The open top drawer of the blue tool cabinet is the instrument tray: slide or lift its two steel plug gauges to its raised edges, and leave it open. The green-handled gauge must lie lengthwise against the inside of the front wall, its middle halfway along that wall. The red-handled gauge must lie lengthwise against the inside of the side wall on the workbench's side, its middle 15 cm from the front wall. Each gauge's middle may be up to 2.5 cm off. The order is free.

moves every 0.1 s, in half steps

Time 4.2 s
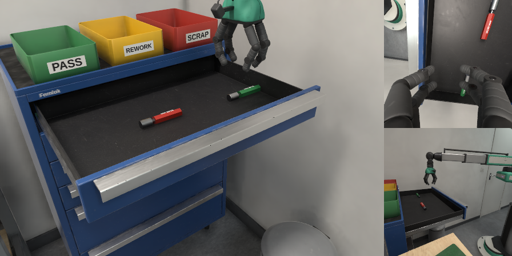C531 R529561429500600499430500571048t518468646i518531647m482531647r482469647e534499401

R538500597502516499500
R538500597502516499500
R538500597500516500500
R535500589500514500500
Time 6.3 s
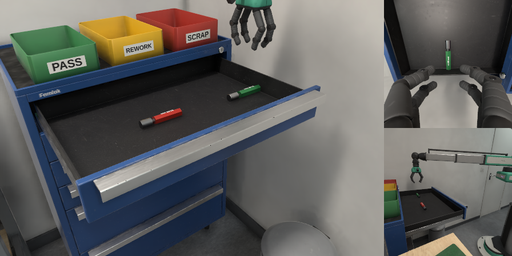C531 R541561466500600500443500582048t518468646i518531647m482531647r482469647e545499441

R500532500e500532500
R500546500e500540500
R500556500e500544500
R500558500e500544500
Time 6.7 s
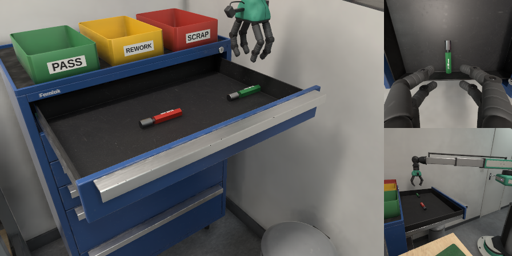C531 R541570466500600500443500582048t518468646i518531647m482531647r482469647e545508441

R500556500e500544500
R500556500e500542500
R500556500e500542500
R500556500e500542500
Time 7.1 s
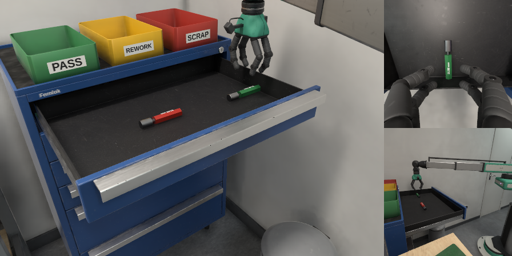C531 R541580466500600500443500582048t518468646i518531647m482531647r482469647e545518441

R500552500e500544500
R500542500e500542500
R500526500e500526500
hold
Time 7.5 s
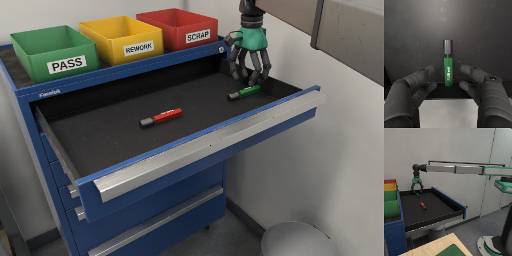C531 R541588466500600500443500582048t518468646i518531647m482531647r482469647e545526441

hold
hold
hold
R500502500
R500512500e500512500
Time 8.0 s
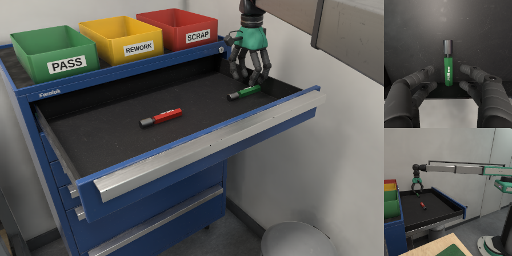C531 R541588466500600500443500582048t518468646i518531647m482531647r482469647e545526441

R500528500e500528500
R500542500e500538500
R500546500e500544500
R500540500e500540500
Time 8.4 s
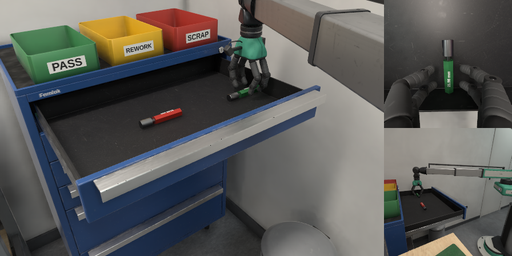C531 R541595466500600500443500582048t518468646i518531647m482531647r482469647e545534441

R500524500e500524500
hold
hold
Rr500499500
Ri500501500m500501500
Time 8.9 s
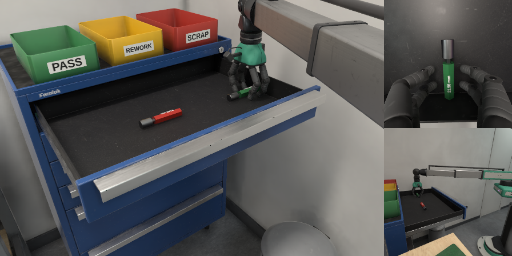C531 R541598466500600500443500582048t518468646i518532647m482532647r482468647e545537441

hold
Rt500508500i500492500m500491500r500509500
Rt500512500i500488500m500488500r500512500
Rt500512500i500488500m500488500r500512500
Rt500511500i500488500m500488500r500511500
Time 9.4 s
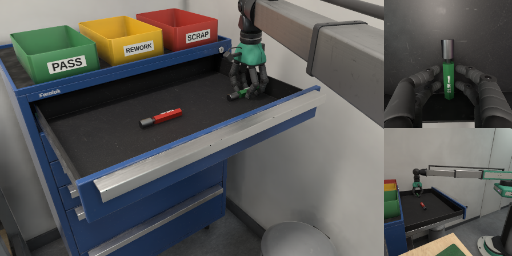C531 R541598466500600500443500582026t518480646i518521647m482521647r482479647e545537441

Rt500503499i500494498m500493498r500506498
Rt500508497i500487495m500486495r500514495
R500500500t500513494i500480491m500480491r500520491
Rt500515494i500480492m500479491r500522491
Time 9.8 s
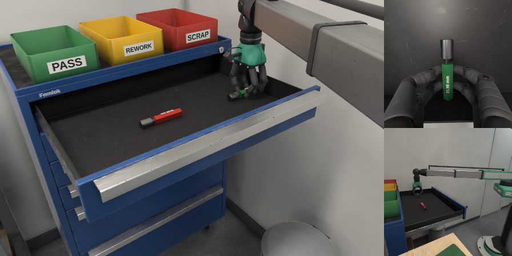C531 R541598466500600500443500582016t518483645i518516645m482516645r482484646e545537441

Rm500480492
Ri500483493
Ri500482493r500519492
Rm500481492
hold
R489500489
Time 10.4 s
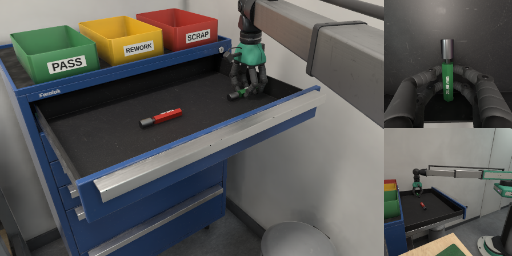C531 R541598466500600500443500582016t518484645i518516645m482516645r482484645e545537441

R472500468
R464498458
R468498461
R480500476
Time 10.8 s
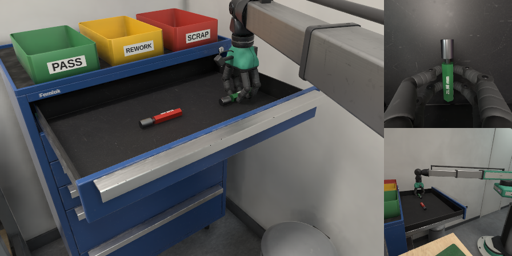C531 R534598458500600500443500582016t518484645i518516645m482516645r482484645e539537433

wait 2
R500500500
hold
Rt500507498i500491497m500490497r500510497
Rt500501500i500499500m500499500r500501500
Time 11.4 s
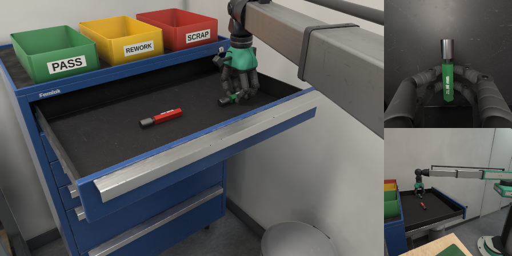C531 R534598457500600500443500582016t518484645i518516645m482516645r482484645e538537432

R500500500500498500500t500499500i500501500m500501500r500499500
R500500500500496500500t500498500i500502500m500502500r500498500
R499500498500492500500t500497499i500503499m500503499r500497499
R497500499500486500500t500491500i500508500m500509500r500491500
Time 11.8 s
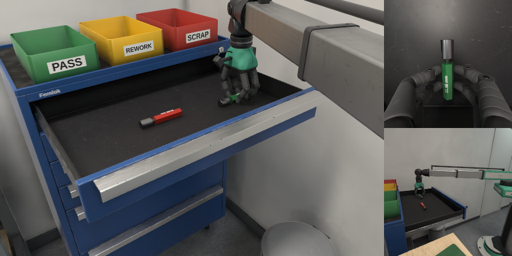C531 R534598457500600500440500580021t518481646i518519645m482518646r482481646e538537432

R495500498500478500500t500483501i500517501m500517501r500483501
R495500498500468500500t500477501i500524501m500524501r500476501
R496500495500458500500t500473501i500528501m500528501r500472501
R496500495500452500500t500473500i500529500m500529500r500471500
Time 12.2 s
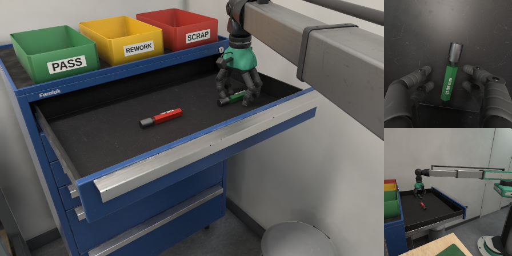C531 R533598456500600500423500564069t518457647i518542647m482541647r482458647e537537431

R495500498500448500500t500472500i500529500m500529500r500471500
R496500500500444500500t500478499i500524499m500524499r500477499
R497500499500444500500t500488500i500514499
R499500498499444498500t500495499
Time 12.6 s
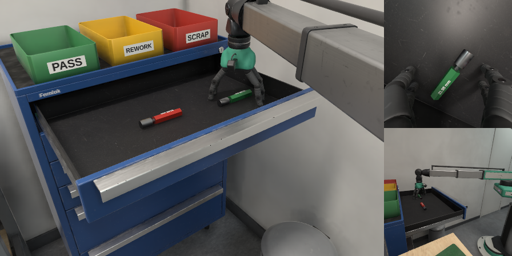C531 R532598456500600500404500527126t518427647i518573646m482573647r482428647e536537431

R500500500499444498500m500501500
R501500502498444501500t500499500
R502500499498444501500
R500500500500446500500
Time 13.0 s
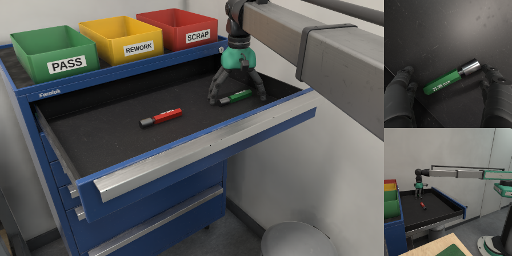C531 R532598456500600500401500484126t518425647i518574646m482574647r482426647e536537431

R499500503500450500500
R496500506500454500500
R493500509500462500500
R489500515500472500500
